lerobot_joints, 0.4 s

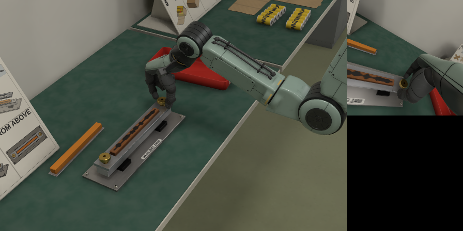R joints -18 10 102 -13 -77 20, 620 145 923, 0 0 -100, 100 -6 0, 23, tips 19 27 148, 20 86 150, 8 52 90, -13 49 79. Torso joints 740. Camera -263 871 1737, 60 -52 -61, -68 -74 -4
{"j1.pos": -17.6, "j2.pos": 9.8, "j3.pos": 102.3, "j4.pos": -12.7, "j5.pos": -77.4, "j6.pos": 20.1, "grip.pos": 20, "thumb_x.pos": 19.3, "thumb_y.pos": 26.7, "thumb_z.pos": 148.3, "index_x.pos": 19.5, "index_y.pos": 86.2, "index_z.pos": 149.9, "middle_x.pos": 7.6, "middle_y.pos": 52.3, "middle_z.pos": 89.8, "ring_x.pos": -13.3, "ring_y.pos": 48.6, "ring_z.pos": 79.3, "t1.pos": 739.7}

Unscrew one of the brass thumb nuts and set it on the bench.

{"j1.pos": -23.7, "j2.pos": 13.1, "j3.pos": 97.4, "j4.pos": -28.5, "j5.pos": -86.3, "j6.pos": 47.3, "grip.pos": 20, "thumb_x.pos": 19.2, "thumb_y.pos": 26.8, "thumb_z.pos": 148.3, "index_x.pos": 19.3, "index_y.pos": 86.3, "index_z.pos": 149.6, "middle_x.pos": 7.4, "middle_y.pos": 52.7, "middle_z.pos": 90.1, "ring_x.pos": -13.3, "ring_y.pos": 48.6, "ring_z.pos": 79.4, "t1.pos": 739.7}
